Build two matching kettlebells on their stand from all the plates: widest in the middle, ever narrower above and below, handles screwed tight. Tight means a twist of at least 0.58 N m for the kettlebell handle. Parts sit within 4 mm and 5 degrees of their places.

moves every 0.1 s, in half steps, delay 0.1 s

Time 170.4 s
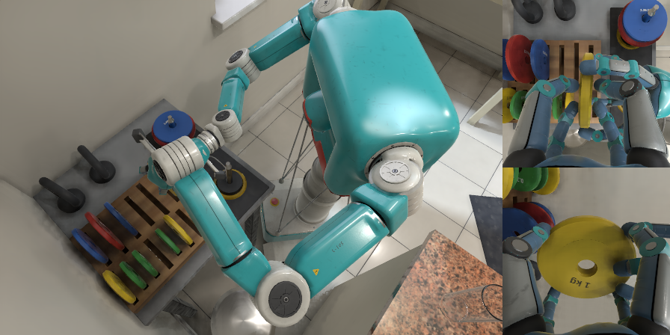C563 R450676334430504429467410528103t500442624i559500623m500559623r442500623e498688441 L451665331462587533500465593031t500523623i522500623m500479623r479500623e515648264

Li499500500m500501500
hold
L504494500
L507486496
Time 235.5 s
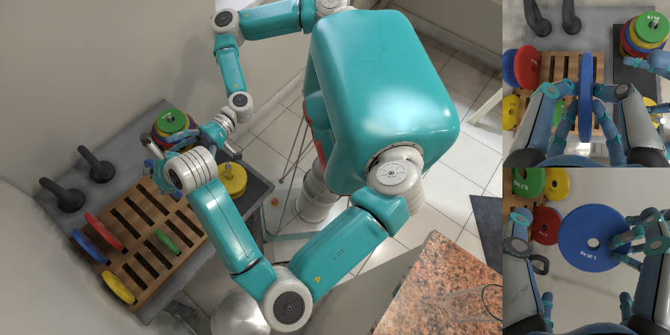C563 R461677346434507425464410523126t500422620i578500620m500578620r422500620e487664457 L451665331451579537503459591017t500514622i515500622m500484622r484500622e518657262

R497496499492500506500
R500496500
R503496501
hold
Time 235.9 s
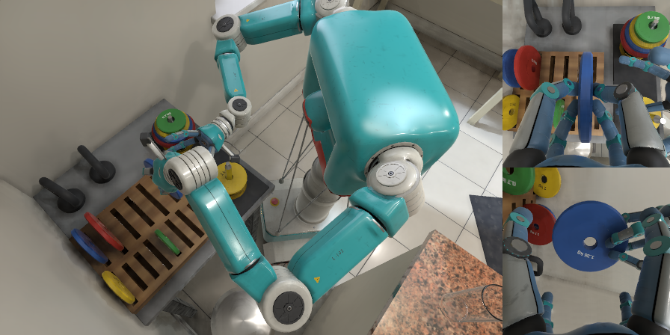C563 R460676346434501425467410528126t500422620i578500620m500578620r422500620e488668456 L451665331451579537503459591017t500514622i515500622m500484622r484500622e518658262

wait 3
R505494502 L507488501
hold
hold
R503496501 Li470501478m499531477r531501477
hold
hold
R499496494499500503500
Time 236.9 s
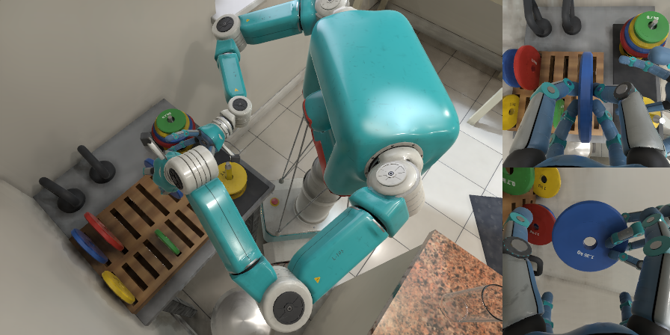C563 R460676346434501425467410528126t500422620i578500620m500578620r422500620e488668457 L451665331451579537503459591017t500514622i515500622m500484622r484500622e518658262

R492494486497500504500
R485492476497500504500 L504490500
R479492470497498504500e497496472
R478492471497498504500
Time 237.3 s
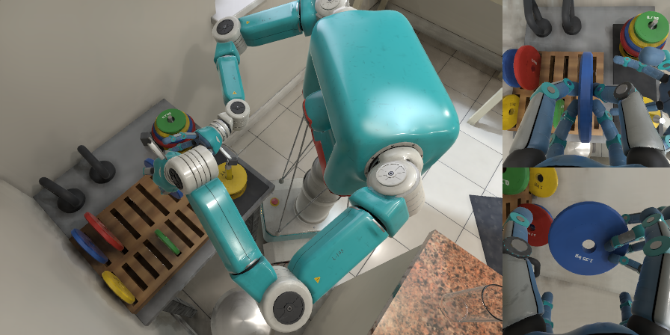C563 R458676343434499425469410529126t500422620i578500620m500578620r422500620e488669454 L451665331451579537503459591017t500514622i515500622m500484622r484500622e518658262

R480494475
R482494475
R482494475
R484496479
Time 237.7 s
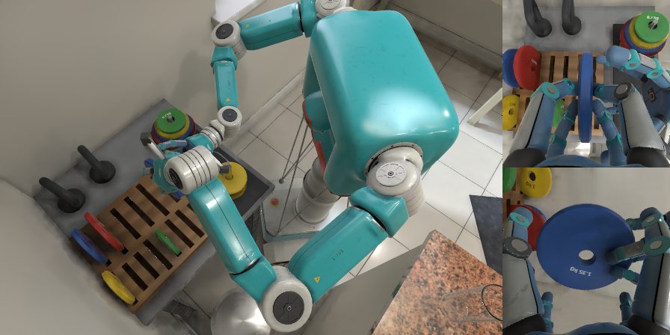C563 R452675336434497425470410530126t500422620i578500620m500578620r422500620e488669448 L451665331451579537503459591017t500514622i515500622m500484622r484500622e518658262

R488496486
hold
hold
Li470501478m499531477r531501477
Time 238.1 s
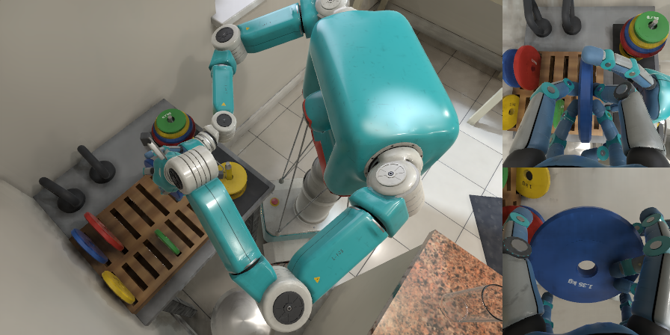C563 R449675333435497424470410530126t500422620i578500620m500578620r422500620e488669444 L451665331451579537503459591017t500514622i515500622m500484622r484500622e518658262

R503496501 Li470501478m499531477r531501477
Li470501478m499531477r531501477
Li470501478m499531477r531501477
Rt500506503i497500502m500497502r504500502 Li470501478m499531477r531501477
Rt500507503i496500502m500496502r505500502 Li470501478m499531477r531501477
Ri496500503m500496503r505500503 Li470501478m499531477r531501477
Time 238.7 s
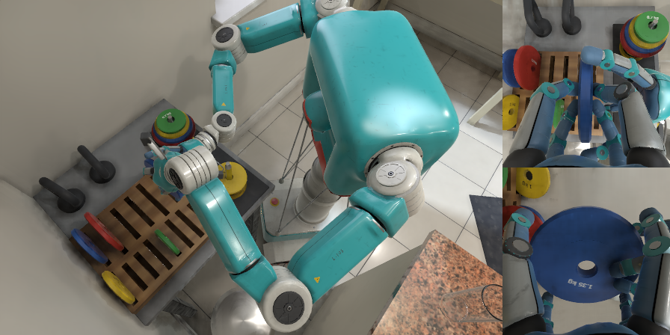C563 R449675333434497425470410530126t500425621i577500621m500577621r424500621e488668444 L451665331451579537503459591017t500514622i515500622m500484622r484500622e518658262

Rt500502501i496500502m500496502r504500502 Li470501478m499531477r531501477
Ri495500501m500495501r507500501 Li470501478m499531477r531501477
Ri494500501m500494501 Li470501478m499531477r531501477
Rt500502500i494500500m500495500r505500500 Li470501478m499531477r531501477
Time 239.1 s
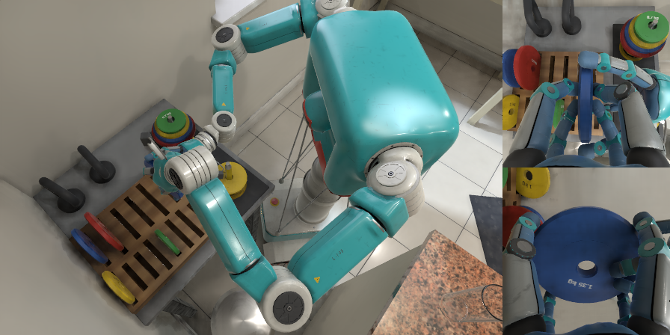C563 R449675333434497425470410530126t500428623i570500623m500570623r432500623e488668444 L451665331451579537503459591017t500514622i515500622m500484622r484500622e518658262

Rt500504500i495500500m500495500r499500500 Li470501478m499531477r531501477
Rt500505500i500500501m500501500 Li470501478m499531477r531501477
Rt500505500i501500501m500501500 Li470501478m499531477r531501476
Rt500509503i482500504m500482504r518500504 Li470501478m499531477r531501476
Rt500520504i463500502m500463503r535500503 Li470502478m499531477r531501476
Rt500531503i450500498m500449498r549500498 Li470502478m499531477r531501476
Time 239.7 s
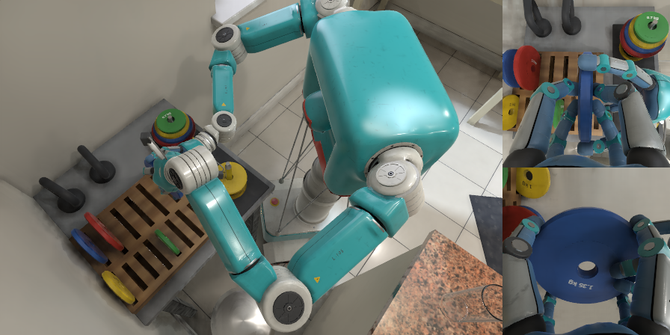C563 R449675333434497425470409530121t500433623i568500624m500568623r433500624e488669444 L451665331451579537503459591017t500514622i515500622m500484622r484500622e518658263

Li470502478m499531477r531501476
Rr547500498 Li470502478m499531477r531501476
Li470502478m499531477r531501476
Rm500452498 Li470502478m499531477r531501476
L503494501t500483490i476501484m499525484r525501483
Lt500494497i491501496m500509496r509501496
L504494500t500501500i501500500m500499500r499500500
Lt500502500i502500500m500498500r498500500
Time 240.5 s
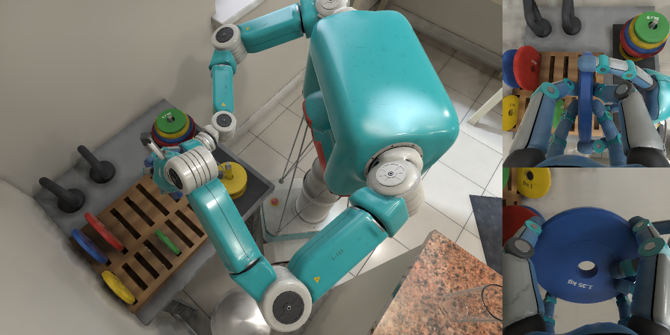C563 R449676333434497425470409530119t500434624i566500624m500567623r434500624e488669444 L451666331451579537503459591018t500515623i515500622m500484622r484500622e518658263

Lt500503500i503500500m500497500r497500500
hold
Ri453501498m500452498r547501498 Lt500501499
Lm500500499
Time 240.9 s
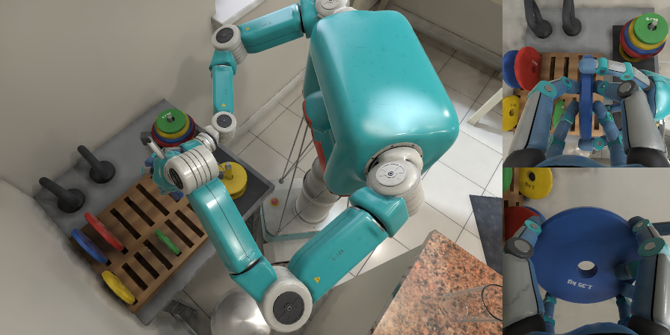C563 R449676333434498425469410529119t500433624i566500624m500566624r434500624e488669444 L451665331450578537503459591026t500519623i519500623m500480623r480500622e518658262

hold
Ri453501498r547501498 Lr501500500
Ri453501498r547501498
Ri453501498r547501498 L508490498m500500501
Ri453501498r547501498 L512482493
Ri453501498r547501498 L517474489
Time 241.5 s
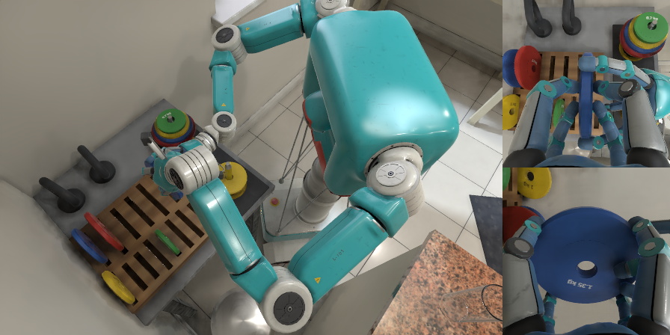C563 R449676333434497425470410530119t500433624i566500624m500566624r434500624e488669444 L452664330450579537503459591026t500519622i519500623m500480622r481500622e518657262

Ri453501498r547501498 L520468487
Ri453502498r547501498 L522466486
Ri453502498r547501498 L522464486t500503501i503500500m500497500r497500500
Ri453502498r547502498 L525458482t500504500i504500500m500496500r496500500
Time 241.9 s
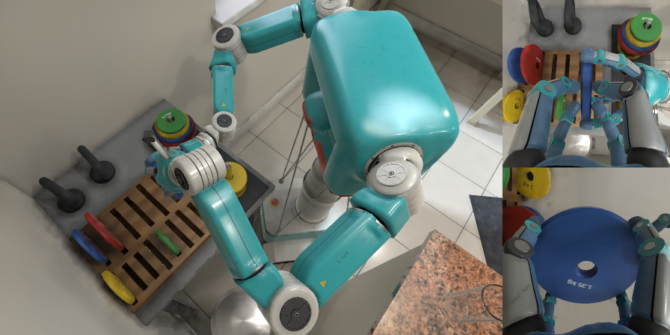C563 R449676333434497425470410530119t500433624i566500624m500566624r434500624e488669444 L455659327450579537503459591025t500519622i519500623m500480623r481500622e520655260

Ri453502498r547502498 L529456482t500504500
R506492503502500499500i453502498r547502498 L524466485i503500501r497500501
R507492505505500497500i453502498r547502498 L516478492t500501501
R511490508510500493500i453502498r547502498e488462507 L510486497t500501501
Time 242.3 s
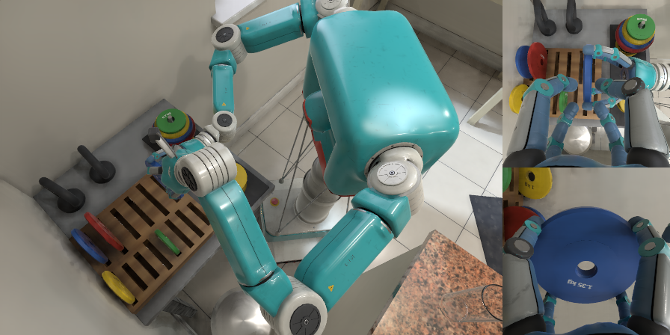C563 R450676333434499425469409529119t500433624i566500624m500566624r434500624e488668445 L460651324450579537503459591033t500523622i523500623m500477623r477500623e522650257

R517490511514500488500i453502498r547502498 Lm500499500
R521490514518500483500i453502498r547502498
R523492517524500481500i453502498r547502498
R524492519525500480500i453502498r547502498 L503496501
